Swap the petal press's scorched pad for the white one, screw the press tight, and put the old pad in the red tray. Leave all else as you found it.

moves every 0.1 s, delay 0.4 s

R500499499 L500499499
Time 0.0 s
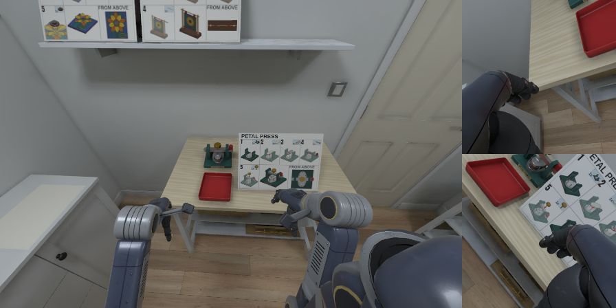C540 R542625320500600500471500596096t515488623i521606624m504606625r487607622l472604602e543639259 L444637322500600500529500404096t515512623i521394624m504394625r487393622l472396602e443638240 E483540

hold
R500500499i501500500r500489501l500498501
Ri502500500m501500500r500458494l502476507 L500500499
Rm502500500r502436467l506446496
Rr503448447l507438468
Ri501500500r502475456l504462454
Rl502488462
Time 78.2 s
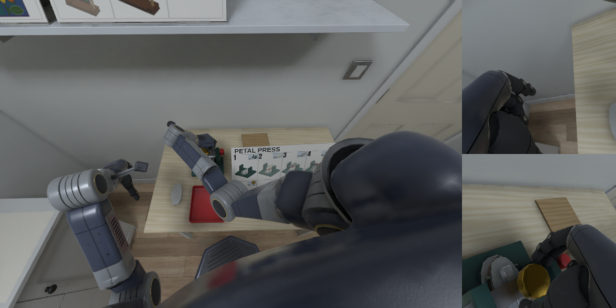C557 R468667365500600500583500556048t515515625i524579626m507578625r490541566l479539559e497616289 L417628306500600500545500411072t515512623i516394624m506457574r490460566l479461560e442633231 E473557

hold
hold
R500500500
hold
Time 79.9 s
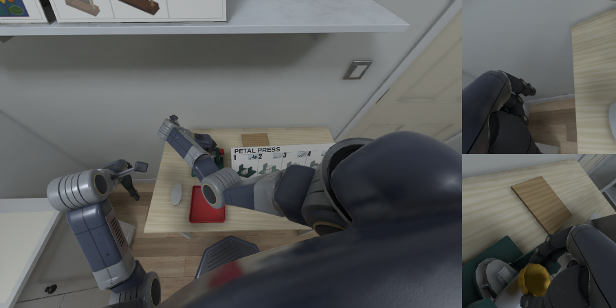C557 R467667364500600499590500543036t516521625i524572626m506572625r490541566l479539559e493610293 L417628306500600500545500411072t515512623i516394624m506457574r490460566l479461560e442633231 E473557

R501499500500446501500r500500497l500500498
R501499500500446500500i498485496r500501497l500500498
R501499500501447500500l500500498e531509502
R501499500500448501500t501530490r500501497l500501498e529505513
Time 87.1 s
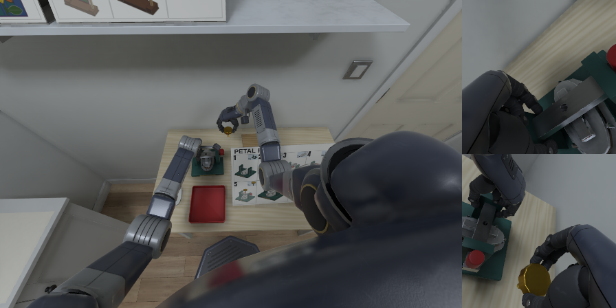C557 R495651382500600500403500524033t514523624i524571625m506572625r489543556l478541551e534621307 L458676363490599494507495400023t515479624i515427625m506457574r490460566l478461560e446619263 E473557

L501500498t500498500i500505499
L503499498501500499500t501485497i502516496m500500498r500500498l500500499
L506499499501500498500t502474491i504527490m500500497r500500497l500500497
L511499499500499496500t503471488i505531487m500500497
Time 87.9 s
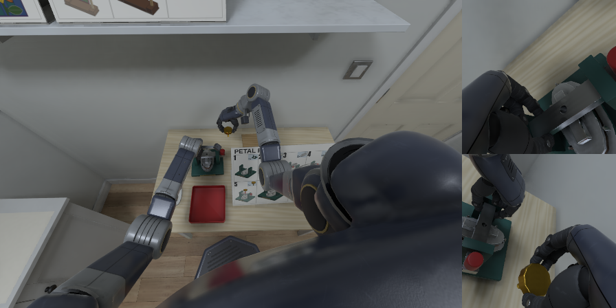C557 R496651382500600500403500524033t514523624i524571625m506572625r489543556l478541551e534621307 L460676363492600494507495400010t515470624i515435625m506456572r490460564l479461558e446619263 E473557

L516498500501499488500t503473489i505529487m500500497l500500498
L510500499501499491500t503474490i505528489m500500497r500499497l500500498
L505500499500500495500t503475491i505526490m500500497r500499497l500499498
Lt503476491i505525490m500500497
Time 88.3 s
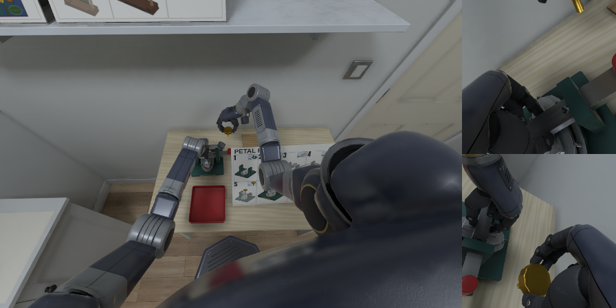C557 R495651382500600500403500524033t514523624i524571625m506572625r489543556l478541551e534621307 L469676364506600495507495400009t515470624i515435625m506456568r490460561l479460555e448619263 E473557

Lt502477492i502525490m500499498r500499498l500499499
Lt501475490i498529487l500499499
Lt501479493i498525490
Lt501493498i501508498r500500501
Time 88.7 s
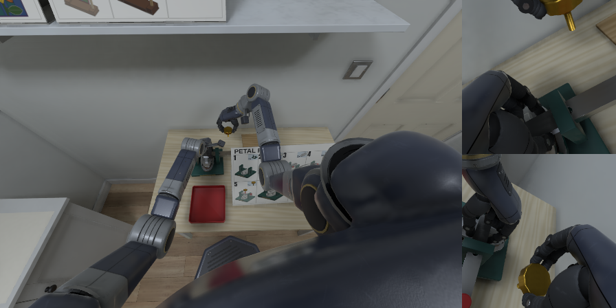C557 R495651382500600500403500524033t514523624i524571625m506572625r489543556l478541551e534621307 L474676364517599496508495400009t516470624i520435626m506456564r490459558l479460552e449619263 E473557

L498500498500501500500t502501500i504500500m500501501r500501501l500501501
Lt502502500i505498501
L498499498500500501500t501503500i503497500
L493498498500500505500t500504500i502496500
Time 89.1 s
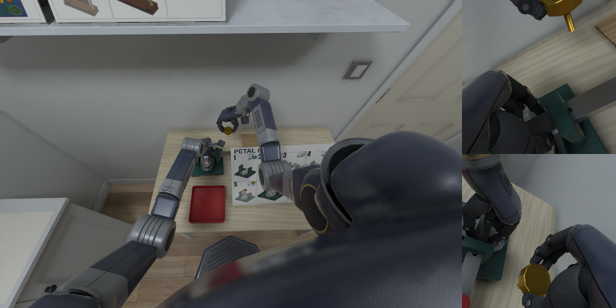C557 R495651382500600500403500524033t514523624i524571625m506572625r489543556l478541551e534621307 L474676364517598496507495400010t515470624i517435626m506455563r490458556l478458551e448619263 E473557

L487497498500500510500t499507500i499493499m500501504r500500502l501501503
L484497498500500511500t498506500i496495500m500500506r500501506
L486497498499500510500i494498499m500500506
L491498498499500506500t499501500m500500506r500500503l500500502
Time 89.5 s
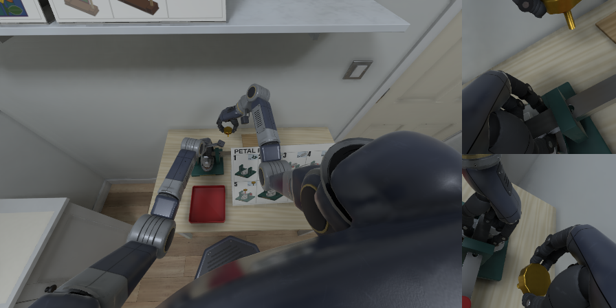C557 R495651382500600500403500524033t514523624i524571625m506572625r489543556l478541551e534621307 L473676364515599496507495400014t517473624i522432626m507456564r490459557l478459552e449619263 E473557

Lt499500500i497501499m500500505r500500502
Li498500500r500500502l500500502
hold
Lt500496500i500503500r499500502l500501503
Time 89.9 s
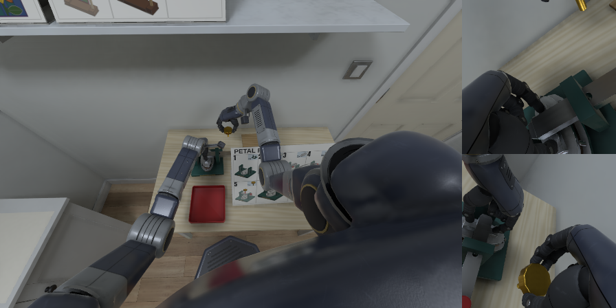C557 R495651382500600500403500524033t514523624i524571625m506572625r489543556l478541551e534621307 L466675364501600495508495400023t516479624i518427626m507456570r491460563l479460555e448619264 E473557

Lt500489500i500511500
L500499498500501500500t500494500i500507500
Lt501493499i501507499m500500499r500499499
Lt502484495i503517494m500500497r500500497l501499498
L504501499501499497500t503473490i505527489
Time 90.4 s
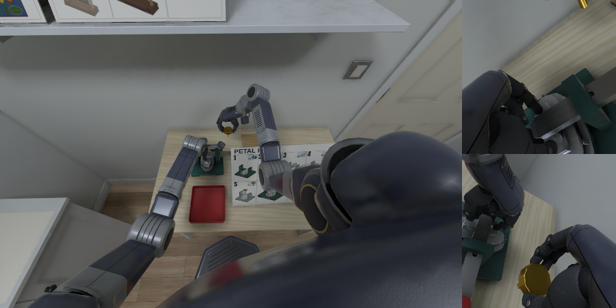C557 R495651382500600500403500524033t514523624i524571625m506572625r489543556l478541551e534621307 L466675364500600494508494400022t515479624i515428625m507456574r490460565l479461558e448618264 E473557

L509502499501499494500t502472489i504527488m500500497r500500497l501499497
L513502499501499492500i502528488m500500497r500500497l501500498
L514503498501500490500m500500497l501500498
L515503497500500488500t502474490m500500497r500500497l500500498
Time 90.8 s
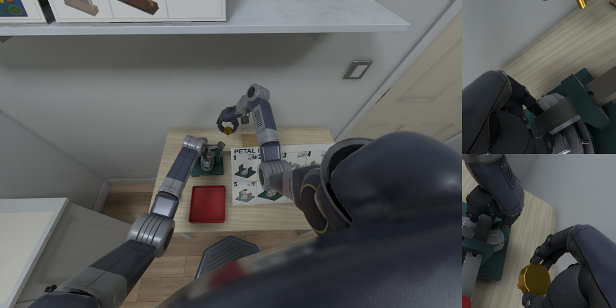C557 R495651382500600500403500524033t514523624i524571625m506572625r489543556l478541551e534621307 L466675363500600494507494400011t515471624i516434625m507456573r490460565l478461559e448618264 E473557

L514503498500500489500t508474490m500500497l500500498
L508502499501500493500
Lt509473489i505527489m500500497r500499497l500499498
hold
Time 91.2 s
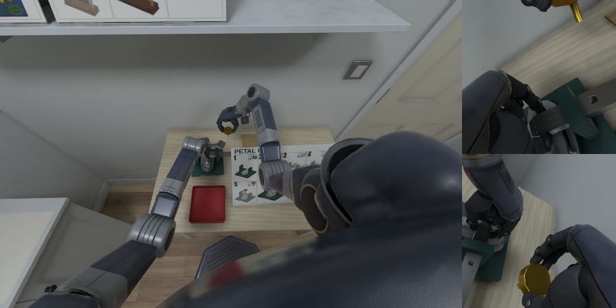C557 R496651382500600500403500524033t514523624i524571625m506572625r489543556l478541551e534621307 L471676364511599496508495400009t512469623i516435625m507456569r490460561l479460556e449619263 E473557

hold
L500499499m500499498r500499499l500499499
hold
hold
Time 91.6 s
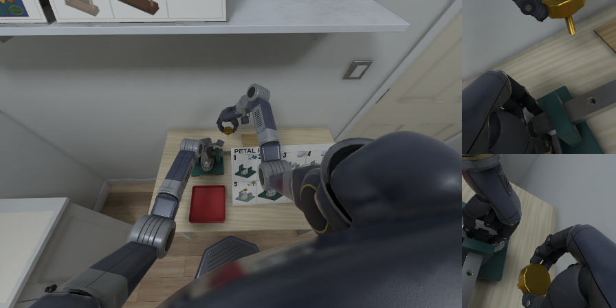C557 R495651382500600500403500524033t514523624i524571625m506572625r489543556l478541551e534621307 L475676365521598497508495400009t513470623i515435624m507456566r490460559l479460553e449619263 E473557

Lr500499499l500499499
L500499498
hold
L500499499
